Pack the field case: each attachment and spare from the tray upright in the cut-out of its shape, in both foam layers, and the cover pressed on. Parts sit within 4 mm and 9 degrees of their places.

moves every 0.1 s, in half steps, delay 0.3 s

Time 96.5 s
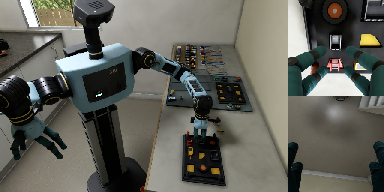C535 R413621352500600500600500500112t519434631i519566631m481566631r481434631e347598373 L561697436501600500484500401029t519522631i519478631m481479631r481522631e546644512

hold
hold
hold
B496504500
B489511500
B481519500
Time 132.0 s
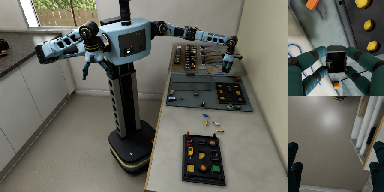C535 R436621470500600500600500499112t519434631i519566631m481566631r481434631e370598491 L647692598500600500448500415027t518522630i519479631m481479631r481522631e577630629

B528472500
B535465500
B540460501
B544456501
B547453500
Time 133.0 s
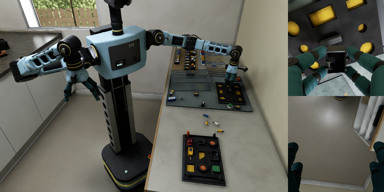C535 R428621426500600500600500499112t519434631i519566631m481566631r481434631e362598446 L639692554500600500448500415027t518522630i519479631m481479631r481522631e569630586

B541460500
B536464501
B529470501
B523477500
B516485500
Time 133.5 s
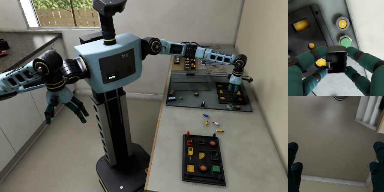C535 R421621389500600500600500499112t519434631i519566631m481566631r481434631e356598413 L632691518501600500448501415027t518522630i519479631m481479631r481522631e563630553

B508492500
hold
hold
hold
hold
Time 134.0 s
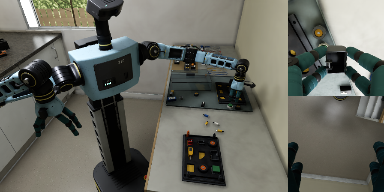C535 R419621376500600500600500499112t519434631i519566631m481566631r481434631e353599398 L630691505501600500448501415027t518522630i519479631m481479631r481522631e560630538

hold
hold
hold
hold
L489498491500504500500
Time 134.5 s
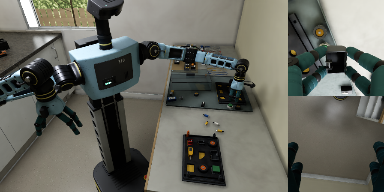C535 R419621377500600500600500499112t519434631i519566631m481566631r481434631e353598398 L630692506500600500448500415027t518522630i519479631m481479631r481522631e560630538

L479498479500508500500
L467496460500512500500
L457496447500516500500
L442496432500522500500
L433496421498526500500
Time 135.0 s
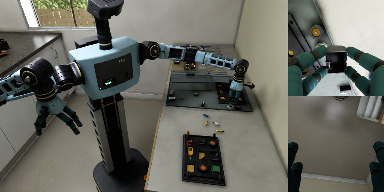C535 R419621377500600500600500499112t519434631i519566631m481566631r481434631e353598398 L628692504501600500445501416027t518522630i519479631m481479631r481522631e560630538

L424498413498530502500
L420500407498532502500e497524486
L418498402500532502500
L416498400500532502500
L416498398498532502500
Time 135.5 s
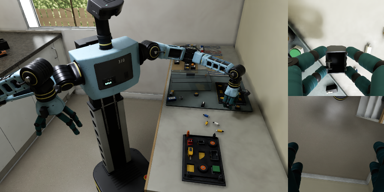C535 R419621377500600500600500499112t519434631i519566631m481566631r481434631e353598398 L617691490501600500433501426027t518522630i519479631m481479631r481522631e559630540

L417500396498532502500
L418500398498532500500e498544442
L420498401498532500500
L420498401498532500500
L418498400498532502500
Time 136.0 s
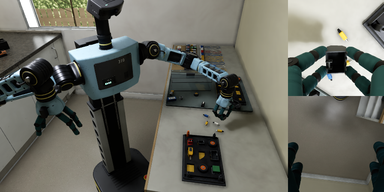C535 R419621377500600500600500499112t519434631i519566631m481566631r481434631e353598398 L599692467500600500417501444027t518522630i519479631m481479631r481522631e559637533

L416498400500532502500
L416498400500534500500e488530415
L416498400498534500500
L416498400498532500500m500519492
L418498400498532502500
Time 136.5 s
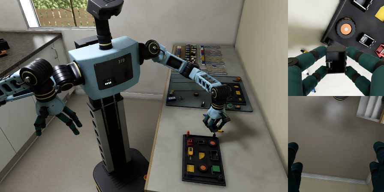C535 R419621377500600500600500499112t519434631i519566631m481566631r481434631e353598398 L580692443500600500405500468027t518522630i519479631m481479631r481522631e558645517

L420496403498532500500
L422498403498532500500e468506406
L422500403498532500500
L424502407498530502500
L427506415498528500500
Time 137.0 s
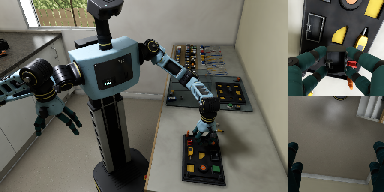C535 R419621377500600500600500499112t519434631i519566631m481566631r481434631e353598398 L562692420500600500400500493027t518522630i519479631m481479631r481522631e554649498

L442522432498522500500
L459538451498516500500
L478550472
L493550489
L500540500
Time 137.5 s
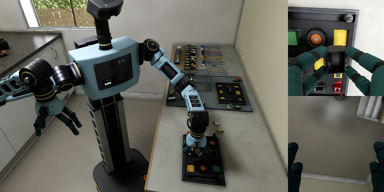C535 R419621377500600500600500499112t519434631i519566631m481566631r481434631e353598398 L547694401500600500401500514027t518522630i519479631m481479631r481522631e546648478

L502528504498500500500
hold
hold
hold
hold
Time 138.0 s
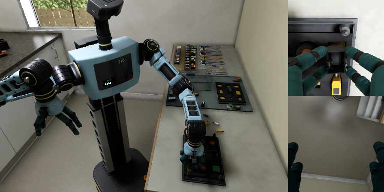C535 R419621377500600500600500499112t519434631i519566631m481566631r481434631e353598398 L545703398500600500401500517027t518522630i519479631m481480631r481522631e543649475

hold
hold
L504500504
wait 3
L500502504
L498506504
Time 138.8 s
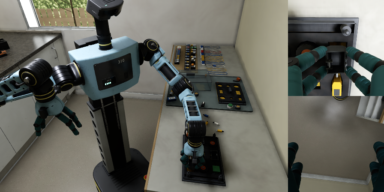C535 R419621377500600500600500499112t519434631i519566631m481566631r481434631e353598398 L545704399500600500401500517027t518522630i519479631m481480631r481522631e543649476

L498510506502502500500
L498514506e488508495
L498514504
L498514502
L498512502
L500512504
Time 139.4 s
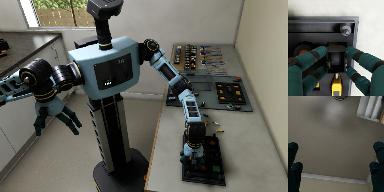C535 R419621377500600500600500499112t519434631i519566631m481566631r481434631e353598398 L545705399500600500401500517027t518522630i519479631m481480631r481522631e542650476

L500510504
L500508502
L500504502
hold
hold
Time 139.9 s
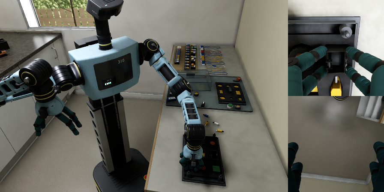C535 R419621377500600500600500499112t519434631i519566631m481566631r481434631e353598398 L545708399500600501402500517027t518522630i519479631m481480631r481522631e541651476

Lt500492498i500513495m500514495r500486495
Lt500497500i500505499m500505499r500495499
Lt500501500i500499500m500499500r500501500
Lt500503500i500497500m500497500r500503500
Li500497500m500497500r500503500
Lt500502500
Li500498500m500498500
Li500498500m500497500r500501500
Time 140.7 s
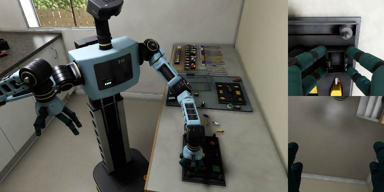C535 R419621377500600500600500499112t519434631i519566631m481566631r481434631e353598398 L545709399500600501402500517029t518523631i519478631m481478631r481523631e541651475

Lt500501500i500498500r500501500
Li500498500
Lr500501500
hold
Lt500501500
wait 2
L500486504
L500470504
L500448504
L499434508
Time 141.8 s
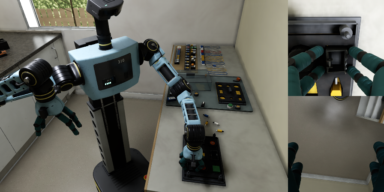C535 R419621377500600500600500499112t519434631i519566631m481566631r481434631e353598398 L545709399500600501402500517038t518527631i519473631m481473631r481527631e541651475

L509418519498496500500
L520412535498492500500e540476527
L538426563500484500500
L554448588502478500500
L565468605502474500500e558482592
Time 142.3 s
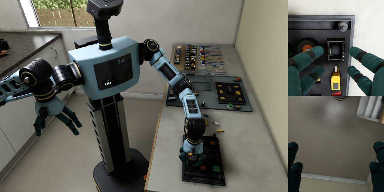C535 R419621377500600500600500499112t519434631i519566631m481566631r481434631e353598398 L545698400500600500401500517038t518527631i519473631m481473631r481527631e544649477

L567476609502474502500
L569482609502472502500
L569484607502472502500
L571484609502472500500
L569486609502472500500
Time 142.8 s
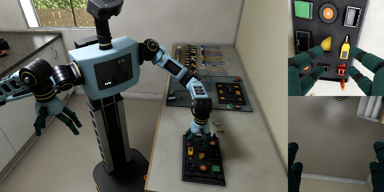C535 R419621377500600500600500499112t519434631i519566631m481566631r481434631e353598398 L556686417501600499400501502038t518527631i519473631m481473631r481527631e556645494

L567484611502472500500
L565484610502472500500
L565484610502472500500
L565484609502472500500
L565484609502472500500
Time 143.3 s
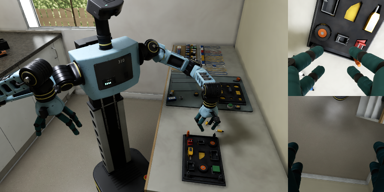C535 R419621377500600500600500499112t519434631i519566631m481566631r481434631e353598398 L569683438501600499401500483038t518527631i519473631m481473631r481527631e562639517

L567484609500472500500
L567484607500472500500
L565482607500474500500
L565482605502474500500
L565482605502472500500
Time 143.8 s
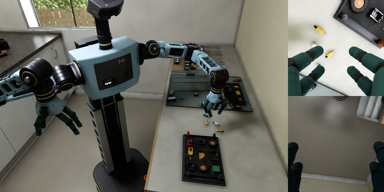C535 R419621377500600500600500499112t519434631i519566631m481566631r481434631e353598398 L585680464501600500408500460038t518527631i519473631m481473631r481527631e562622538

L565484607500472500500
L563484608500472500500
L565482609500474500500
L565484607500474500500
L562484600502474500500
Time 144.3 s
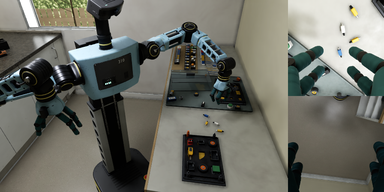C535 R419621377500600500600500499112t519434631i519566631m481566631r481434631e353598398 L600677487500600500418500442038t518527631i519473631m481473631r481527631e558597547

L558486594502476498500
L549486583502478498500
L541486573502482498500
L532488560502486500500
L527492550502488500500
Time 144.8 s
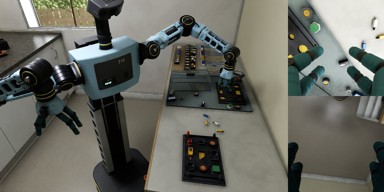C535 R419621377500600500600500499112t519434631i519566631m481566631r481434631e353598398 L614674510500600499432499427038t518527631i519473631m481473631r481527631e555590549

L520496535500490498500
L512496525
L505498514
hold
hold
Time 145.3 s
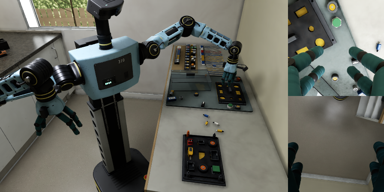C535 R419621377500600500600500499112t519434631i519566631m481566631r481434631e353598398 L622672523500600500441500420038t518527631i519473631m481473631r481527631e555591549

L498498500
hold
hold
R498510500e500510500 L498508502e502514500
R498526502e500526500 L498524502e502530500
R498544502e500544500 L498544502e502546500
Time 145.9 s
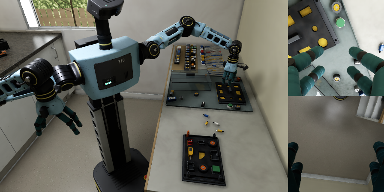C535 R419621377500600500600500499112t519434631i519566631m481566631r481434631e353598398 L623672524501600500441500419038t518527631i519473631m481473631r481527631e555591549

R498558502e498554500 L498556500e502554498
R498562500e498558502 L498562500e504558498
R496560500e498556500 L498558500e502558498
R496552502e500554500 L498552502e502554500
R496540502e502546498 L498538502e500546500
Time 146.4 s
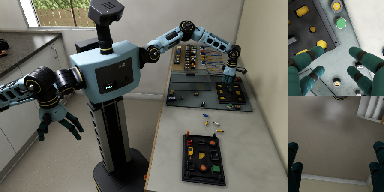C535 R419629377500600500600500499112t519434631i519566631m481566631r481434631e353604398 L623680524501600500441500419038t518527631i519473631m481473631r481527631e555597549

R498524502e504528498 L498522502e498532500
L498506500
hold
hold
hold
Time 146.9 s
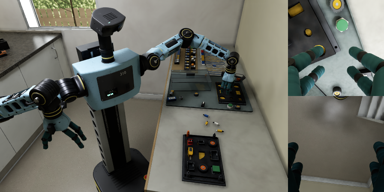C535 R419638377500600500600500499112t519434631i519566631m481566631r481434631e353615398 L623689524501600500441500419038t518527631i519473631m481473631r481527631e555608549

hold
B498501499
B494503496
B487507491
B480511485
B473516480
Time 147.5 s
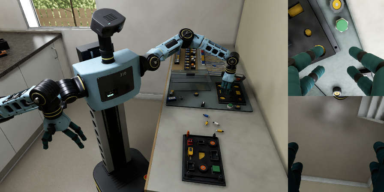C535 R419639377500600500600500499112t519434631i519566631m481566631r481434631e353616398 L623689524501600500441500419038t518527631i519473631m481473631r481527631e555609549

L498500506 B467519476
R500498504 B460523472
B455526468
B451529465
B447531462
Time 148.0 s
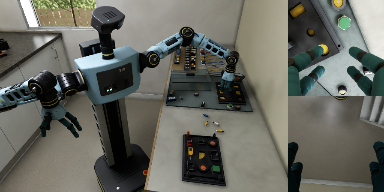C535 R410638395500600500600500492112t519434631i519566631m481566631r481434631e347616417 L624689527501600500436500423038t518527631i519473631m481473631r481527631e557608556

B443534459
B440536456
B438537455
B437538454
B437538454
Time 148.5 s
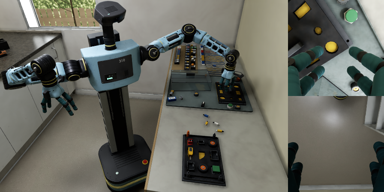C535 R396638431500600500598500478112t519434631i519566631m481566631r481434631e337616460 L626689534501600500426500433038t518527631i519473631m481473631r481527631e563609571

B437538454
B438537455
B439536456
B442535458
B445533460
